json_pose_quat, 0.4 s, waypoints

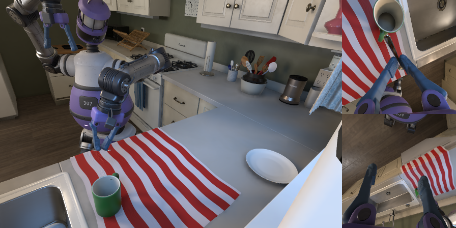R 373 49 1305, 0 0 -100, 0 100 0, 100. L 658 330 1077, 24 -19 -95, 63 -71 30, 5. Camera 1100 587 1471, -87 -9 -49, -14 99 7
{"right": {"position": [0.373, 0.049, 1.305], "rotation": [0.000, 0.000, 1.000, 0.000], "gripper": 0.100}, "left": {"position": [0.658, 0.330, 1.077], "rotation": [0.133, 0.922, 0.355, 0.080], "gripper": 0.005}}

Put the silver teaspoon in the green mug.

{"left": {"position": [0.702, 0.350, 1.096], "rotation": [0.094, 0.958, 0.176, 0.207]}}
